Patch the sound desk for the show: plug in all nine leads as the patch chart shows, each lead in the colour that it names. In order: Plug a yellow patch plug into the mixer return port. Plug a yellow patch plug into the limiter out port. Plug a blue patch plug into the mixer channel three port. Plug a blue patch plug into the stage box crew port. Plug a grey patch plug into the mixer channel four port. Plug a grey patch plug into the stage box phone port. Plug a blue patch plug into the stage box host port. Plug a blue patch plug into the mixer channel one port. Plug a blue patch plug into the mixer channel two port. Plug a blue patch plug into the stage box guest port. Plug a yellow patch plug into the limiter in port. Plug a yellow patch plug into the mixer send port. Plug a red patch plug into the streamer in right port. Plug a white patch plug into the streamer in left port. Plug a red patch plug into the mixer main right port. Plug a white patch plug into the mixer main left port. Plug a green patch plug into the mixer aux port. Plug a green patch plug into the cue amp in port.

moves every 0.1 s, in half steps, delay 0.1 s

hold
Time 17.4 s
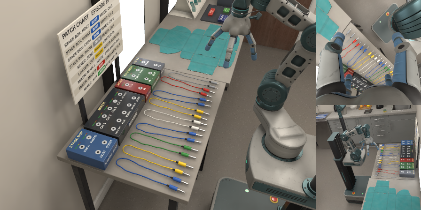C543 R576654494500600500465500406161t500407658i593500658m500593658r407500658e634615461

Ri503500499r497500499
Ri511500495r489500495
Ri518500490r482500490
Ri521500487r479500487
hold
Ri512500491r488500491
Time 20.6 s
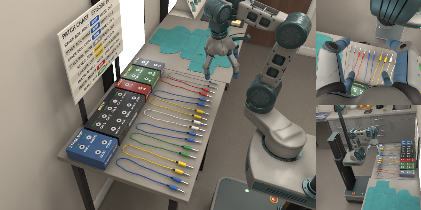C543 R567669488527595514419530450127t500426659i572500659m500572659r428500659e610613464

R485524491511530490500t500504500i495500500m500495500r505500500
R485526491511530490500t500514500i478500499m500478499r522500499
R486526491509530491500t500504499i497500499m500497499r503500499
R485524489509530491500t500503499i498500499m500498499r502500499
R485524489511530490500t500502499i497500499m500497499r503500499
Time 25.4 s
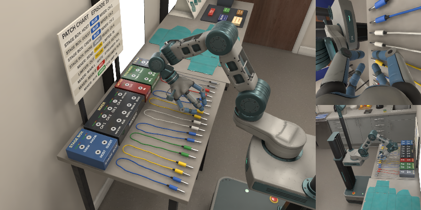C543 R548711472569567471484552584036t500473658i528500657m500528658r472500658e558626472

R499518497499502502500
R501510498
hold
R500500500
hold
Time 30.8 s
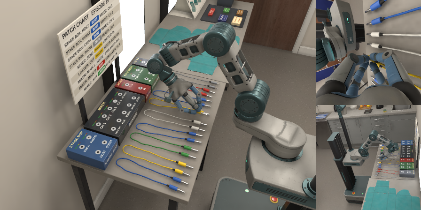C543 R546711472568567470485552584007t500492658i518500657m500518657r489500658e556627472

R490476502
R495486502
hold
R500500500
hold
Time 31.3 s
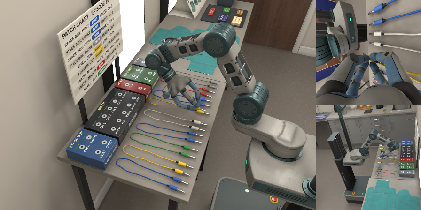C543 R544707473568567470485553584007t500492658i518500657m500518657r489500658e556626469

R498500499
R490494502502500505500
R480488504505498513500
R471482506509498519500
R464478510510500525500
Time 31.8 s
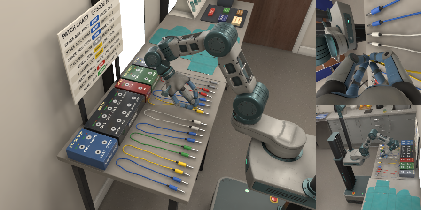C543 R540705473563573473480548585007t500492658i518500657m500518657r489500658e558625467

R460476510511500527500
R458478509511498527500
R456480508511498527500
R458480509511498529500
R458482509511498529500
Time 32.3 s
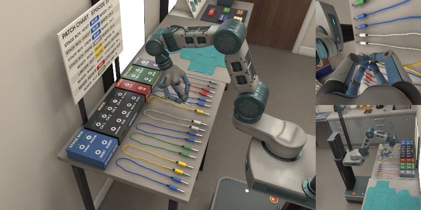C543 R529700476544588482470534589007t500492658i518500657m500518657r489500658e564621465

R457484511511500527500
R456486510511500527500
R455486507511498527500e529496509
R456488508511498529500
R455490512511500529500
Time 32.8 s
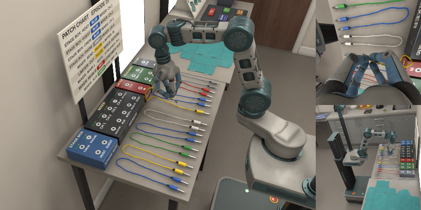C543 R516696479520598492462515591007t500492658i518500657m500518657r489500658e571619467

R454490509511500527500
R454492509511500527500
R455492512511498529500
R453492511511498529500
R453494511513500528500
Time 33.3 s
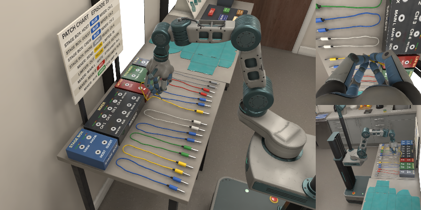C543 R503694482494600502460496592007t500492658i518500657m500518657r489500658e576617466

R451494510513500528500
R451494510511498529500
R451496510511498529500
R451498510511500529500
R451498510511500529500
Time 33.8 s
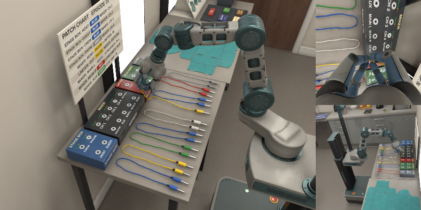C543 R487692485466593513464474590007t500492658i518500657m500518657r489500658e579616464

R450498512511498527500
R448498513513498528500
R447500510511500529500t500508496
R449500509511500529500
R460500510510500522500
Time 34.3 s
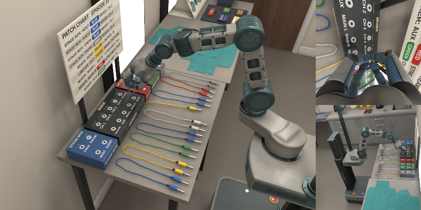C543 R474692488445581521471458586007t500492658i518500657m500517657r489500658e578617463

R473500505506498516500
R487502500
hold
hold
R500500500
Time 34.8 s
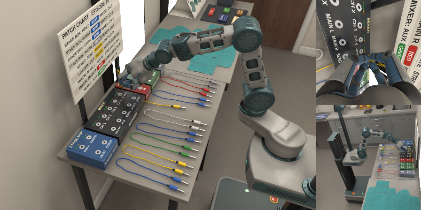C543 R469692490438575523475453584007t500492658i518500657m500517657r489500658e576617463

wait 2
R497504501
R496510505
R493516506502502501500
R490520507
R490522507
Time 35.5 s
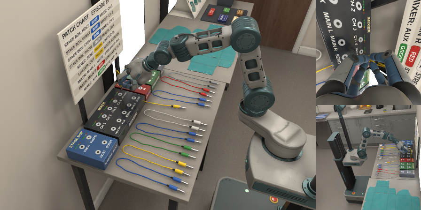C543 R468693490438574524475452584007t500492658i518500657m500517657r489500658e574618463

R489522508
R492518507
R495512502
R497504501
hold
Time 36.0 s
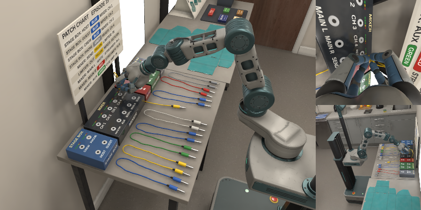C543 R465699492438574524475452584007t500492658i518500657m500517657r489500658e570620464

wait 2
R500502500
R502504501
R502506501
R502506501
R500508500
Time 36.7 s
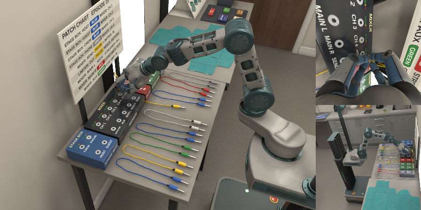C543 R465700492438574524475452584007t500492658i518500657m500517657r489500658e570620464

R500508500
R500508500
R500506500
R499506502
R499508502
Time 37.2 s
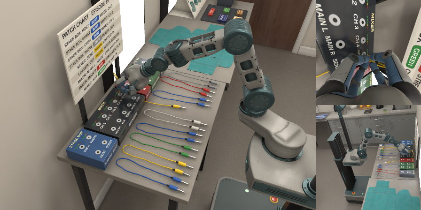C543 R465701492438574524475452584007t500492658i518500657m500517657r489500658e569620465

R500510500
R500510500
R500508500
hold
R500500500
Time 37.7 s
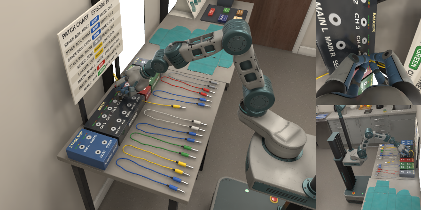C543 R465703492437574524476452584007t500492658i518500657m500517657r489500658e569621465

hold
hold
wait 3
R500502500t500511494i486500493m500486493r517500490
R502504501t500515491i481500489m500480489r522500486
R502506501i480500489r523500486
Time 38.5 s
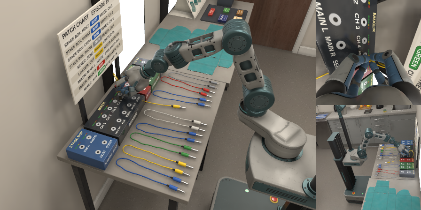C543 R465703492437574524476452584006t500492658i518500657m500517657r490500658e569621465

R500510500
R500510500
R500512500
R500512500
R500514500
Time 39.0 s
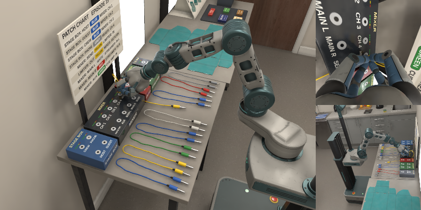C543 R466704492437574524476452584003t500493657i516500656m500514655r490500658e568621465

R500514500
R498516499
R498516499
R500516500
R499516502
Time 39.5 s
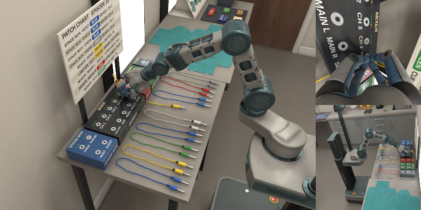C543 R466706492437573525476451584003t500493657i516500656m500514655r490500658e568621465

R497518501
R497516501
hold
R497512501
hold
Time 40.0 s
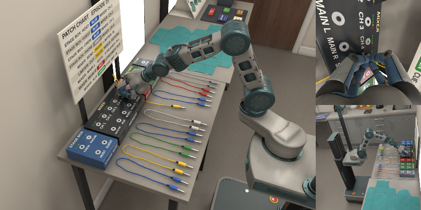C543 R466707492437574525476451584003t500493657i516500656m500515655r490500658e567622465

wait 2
Ri483500491
hold
Rt500513492i484500491m500484491r521500487
R500504500t500503496i492500496m500492496r510500493
R500498500t500490499i503500500m500504500r494500498
R497488501t500484501i508500502m500509502r487500500
R495478502i509500502m500510502
R492472503i509500502m500510502
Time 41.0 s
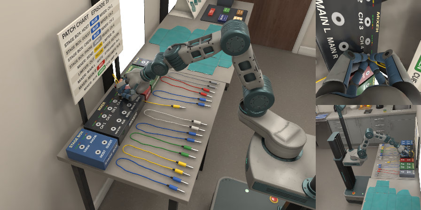C543 R465705492438574524476452584024t500478657i521500657m500521657r480500657e568621465

R492474503t500498500i506500502m500507502
R493482501i502500501m500501501
R496492500i499500500m500498500r499500500
hold
hold
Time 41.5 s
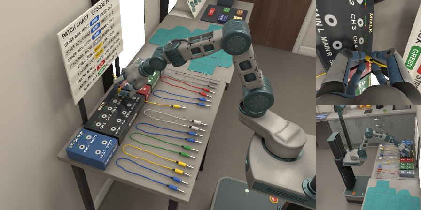C543 R464701493438574524475452584030t500477657i526500658m500525658r477500658e568621464

Rt500504500i495500500m500496500r504500500
Rt500505500i494500500m500494500r505500500
Rt500505500i494500500r505500500
Rt500505500i494500500m500494500r506500500
Rt500505500i494500500m500494500r506500500
Rt500505500i494500500m500494500r506500500
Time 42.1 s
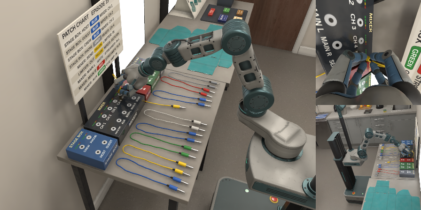C543 R464701493438574524475452584017t500482658i518500658m500518658r482500658e568621464

Rt500505500i494500500m500499500r506500500
R500500500t500505500i499500499m500500499r506500500
Rt500505500r506500500
Rt500506499m500499499r507500499
Rt500507499r502500499
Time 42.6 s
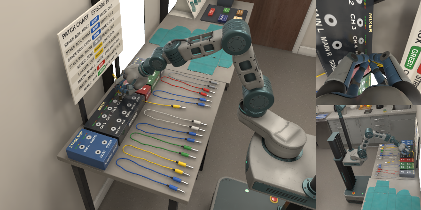C543 R464701493438574524475452584009t500489658i516500658m500517658r489500659e568621464

Rt500505497i492500497m500493497r507500496
Rt500507496i488500496m500489496r512500494
Ri489500496
Rt500508496i489500495m500489495r513500494
Ri488500494m500488494r514500493
Rt500509495i487500493r514500492
hold
Rt500510495i486500493m500486493r516500491
R499502502t500511494i483500491m500483491r518500489
R499506502t500512493i482500490m500482490r519500488
R499508502t500513493i481500490m500481490r520500488
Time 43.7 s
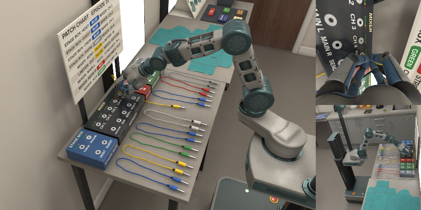C543 R464701493438574524475452584004t500492658i513500658m500515658r491500659e568621465

R499510502t500513493i480500489m500480489r521500487
R497512501t500514492i479500488m500479488r522500486
R496514503t500514491i478500487m500478487r524500485
R496516503t500515491i477500486m500477486r525500484
R496518503t500516490i476500485m500476485r526500483
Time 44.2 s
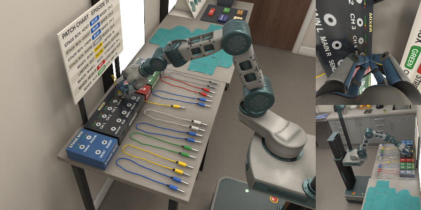C543 R464701493437574524476452584003t500492657i513500658m500514658r491500658e568621465

R496520503i475500484m500475485r527500482
R496522503t500517489i474500483m500474484r528500481
R496524503t500518489i473500483m500473483
R495526502i472500482m500473482r529500480
R495528502t500517490i474500484m500474484r528500481
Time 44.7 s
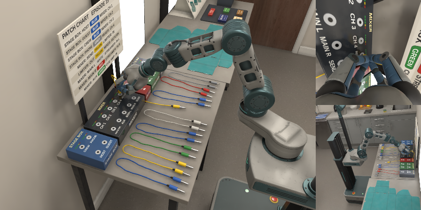C543 R464701493436573524476451584002t500493657i512500657m500514657r492500658e568621465

R494528504t500513493i481500489m500481489r522500486
R495504502499500497500t500509495i486500493m500488494r517500491
R497504501t500506497i492500496m500494497r511500494
R495506502t500505498i493500497m500495498r510500495
Rt500506497
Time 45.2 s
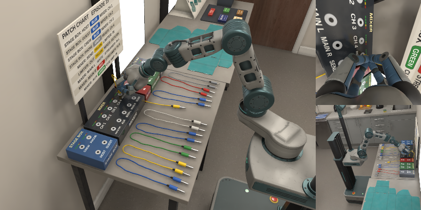C543 R464701493437573524476452584000t500492657i511500657m500511656r491500659e568621465

hold
hold
R495504502499500497500t500506497
R495502502t500501498i497500498m500498499r505500496
Rt500493499i504500499m500505500r495500498
Rt500487500i509500500m500510501r488500499
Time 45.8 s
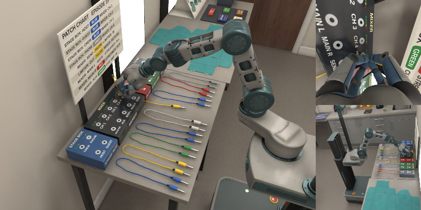C543 R464701493438574524476452584003t500491657i512500657m500512656r490500658e568621465

Ri510500500m500510501r488500499
Ri510500501m500510502r492500500
Ri505500501m500504501
Rt500499500i501500501
Ri499500500m500499500
hold
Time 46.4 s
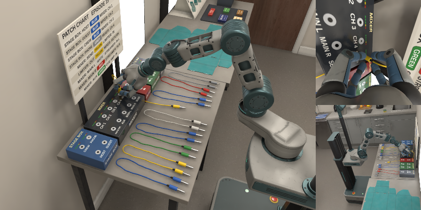C543 R463702493438574524475452584026t500478658i523500658m500523658r478500657e567621465

Rt500505500i494500500m500495500r505500500
R503498499i495500500m500495500
Rt500505500i495500500m500495500
R503498499t500503498i495500498m500495498r504500498
Rt500507496i489500495m500489495r511500495
Rt500500501i499500500m500499500r500500501
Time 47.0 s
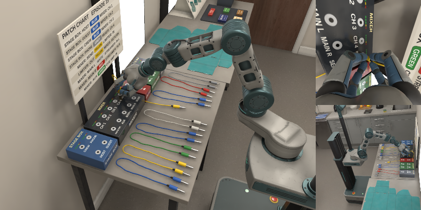C543 R464701493438574524475452584015t500484657i517500657m500517657r483500657e568621465

Rt500498502r498500502
Ri501500501m500501501
Rr498500501
hold
R500504500
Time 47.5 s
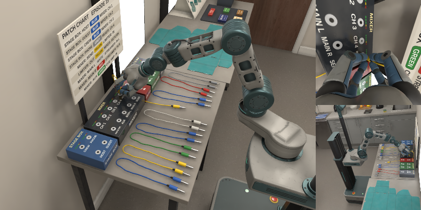C543 R464701493438574524475452584014t500484658i517500658m500517658r484500657e568621464

R500510500m500499500
R500512500
R500514500
hold
R500512500
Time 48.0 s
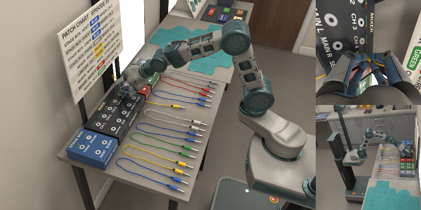C543 R464702493437574524476452584015t500484658i518500658m500518658r484500658e568621465

R500512500i498500500m500497499
R500514500
Ri497500499m500496499
hold
R500514500
Ri496500498m500495498
hold
R502516501i495500498m500494498
hold
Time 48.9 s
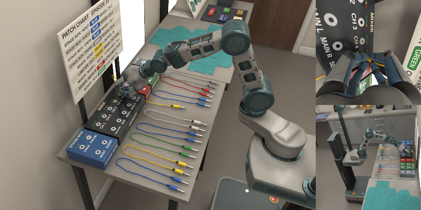C543 R464703493436573524476451584015t500484658i518500658m500518658r484500658e567621465

R500514500499500497500m500494498
R500514500i494500498
Rm500493497
R500516500
hold
Ri493500498m500492497
Ri493500497
hold
Ri493500497
Rt500501500i494500498m500494498r501500500
R503520499t500504498i492500496m500492496r506500497
R503522499t500508496i486500493m500486493r512500494
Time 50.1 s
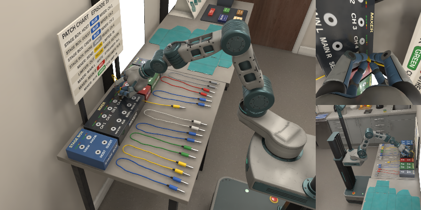C543 R464703493436573525477451584015t500484658i518500658m500518658r485500657e567621465

R500522500t500511494i481500490m500481490r516500491
R500518500501500498500t500506497i484500492m500484492r510500495
R500518500t500501500i491500496m500491496r502500499
R502518501i492500496
R502518501m500492496
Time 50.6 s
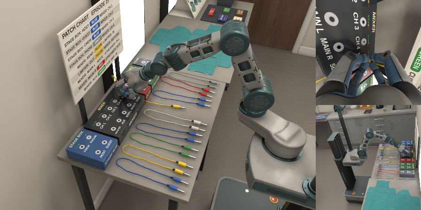C543 R464705493436573525477451584010t500489656i516500657m500517657r490500655e567622465

R502520501t500501499
R502522501i491500496m500491496
R502522501
R502524501
hold
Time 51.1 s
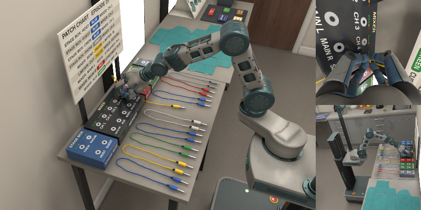C543 R464705493435572525477450584011t500488656i517500657m500518657r490500655e566622465

R502526501
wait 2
R502526501498500495500
hold
Rt500502499i490500496m500489496
Rt500503499i488500495m500488495r504500498
Ri487500494m500487494r506500497
Ri488500495m500488495r505500498
Rt500505497i485500493m500485493r508500496
R502526501500500496500m500484493
hold
Ri485500493
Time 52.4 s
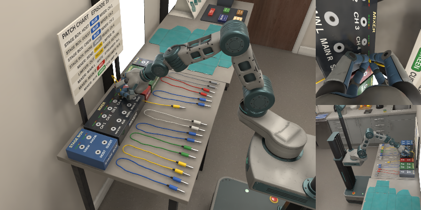C543 R464706493434571526478449583010t500489655i517500657m500518657r491500655e566622465

hold
hold
R502526501498500495500
hold
hold
hold
R502526501500500496500
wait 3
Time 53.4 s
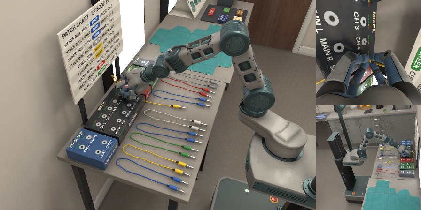C543 R464706493433570526479448583010t500489655i517500657m500518657r491500655e567622464

R502526501498500495500
hold
hold
hold
R502526501498500495500
hold
hold
R502526501500500496500
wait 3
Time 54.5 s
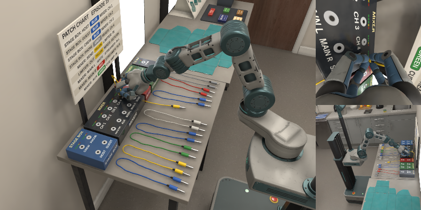C543 R464706493432568527480447583010t500489655i517500657m500518657r491500655e567622464

R502526501498500495500
hold
hold
hold
R502526501498500495500
hold
hold
R502526501500500496500
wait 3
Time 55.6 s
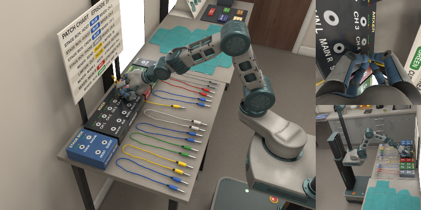C543 R464706493431567527480446582010t500489655i517500657m500518657r491500655e567622464

R502526501498500495500
hold
hold
Ri483500492m500483492r508500495
R502526501498500495500t500505498r509500495
Rt500505497
hold
R502524501500500496500
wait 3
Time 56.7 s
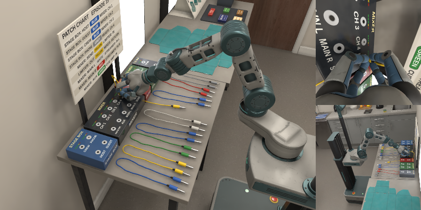C543 R464706493430566528481446582010t500489655i517500657m500518657r491500655e567622464

hold
hold
hold
hold
hold
R502526501499500497500
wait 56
R502520501
R502516501
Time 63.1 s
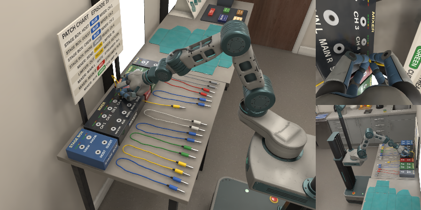C543 R464706493429565528482445582010t500489655i517500657m500518657r491500655e567622464

R500514500
R500510500
R503508499
R502506501
Rt500502500i489500495m500489495r504500498
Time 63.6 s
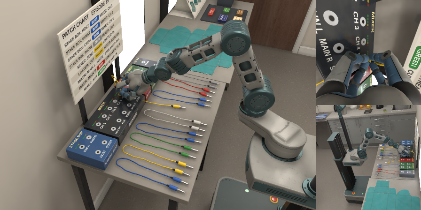C543 R464705493430566528481446582009t500489655i516500657m500517657r491500655e567621464

Rt500500501i492500496m500492496r501500499
Rt500501500
Rm500491496
Ri491500496
hold
hold
hold
hold
hold
hold
hold
hold
hold
hold
hold
hold
hold
hold
hold
hold
R500506500
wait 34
R502504501
R502500501
R500498500
R500498500
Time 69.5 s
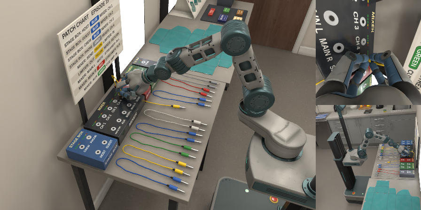C543 R464705493431567527480446582010t500488656i516500657m500516657r490500655e568621464

Rr503500499
hold
R503500499
hold
Ri492500496
R500500500t500503499i490500496m500491496r504500498
Rt500504498i489500495m500489495r506500497
Ri488500494m500488494r507500496
Rt500505498i487500494m500487494r508500496
R501498498t500506497i486500493m500486493r509500495
R503494499i485500492m500485492r510500494
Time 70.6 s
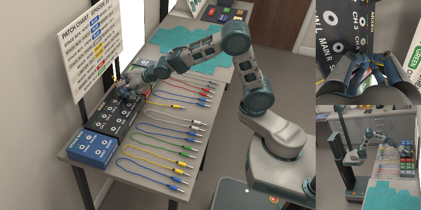C543 R464705493431567527480446582007t500489656i515500657m500515657r490500655e568621464

R500494500t500506496
R500492500i485500492
Rt500506497r510500495
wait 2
R500498500500500500500
hold
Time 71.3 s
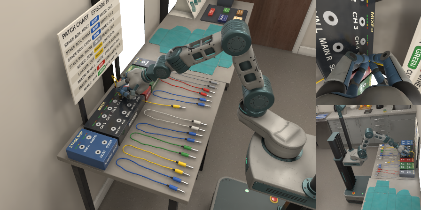C543 R464704493431568527480447582006t500489655i514500657m500514657r491500655e568621464

R503498499
hold
Rt500505497i487500493m500487493r508500495
R503494499501500503500t500498499i495500496m500495496r500500498
R503492499t500488501i508500499m500507499r487500501
